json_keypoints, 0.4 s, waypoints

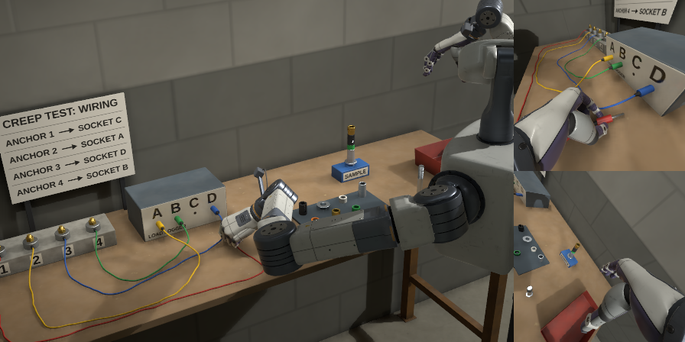R 367 -459 359, 0 0 -100, 100 0 0, 96, tips 15 -12 123, 21 106 124, 4 106 125, -13 107 122, -28 104 102. L 684 174 13, 44 -26 -86, -51 -86 0, 2, tips 17 -35 123, 16 -59 124, 7 -44 63, -10 -41 57, -22 -41 51. Base. Camera -396 1374 1022, 57 -69 -45, -79 -62 -4
{"right": {"points": [366.7, -459.4, 479.4, 308.9, -459.4, 359.3, 424.9, -459.3, 359.5], "thumb": [14.9, -12.0, 123.1], "index": [21.1, 105.7, 124.2], "middle": [3.9, 106.2, 125.3], "ring": [-12.5, 106.7, 121.6], "little": [-28.1, 104.4, 102.2]}, "left": {"points": [632.0, 205.0, 116.6, 678.7, 164.8, 13.0, 689.9, 183.9, 13.1], "thumb": [16.8, -34.6, 123.0], "index": [15.8, -59.5, 123.8], "middle": [6.9, -44.2, 63.2], "ring": [-10.1, -41.3, 56.7], "little": [-21.7, -41.3, 51.3]}, "base": [0.0, 0.0, 0.000]}

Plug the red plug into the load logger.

{"right": {"points": [368.1, -459.2, 479.1, 310.1, -459.2, 359.0, 426.1, -459.2, 359.1]}, "left": {"points": [631.2, 200.2, 131.7, 678.2, 161.2, 27.9, 688.2, 178.5, 27.9], "thumb": [17.4, -50.9, 117.3], "index": [18.5, -42.9, 117.8], "middle": [6.9, -44.8, 62.6], "ring": [-10.4, -42.6, 55.9], "little": [-21.1, -40.6, 51.8]}, "base": [0.0, 0.0, -0.001]}
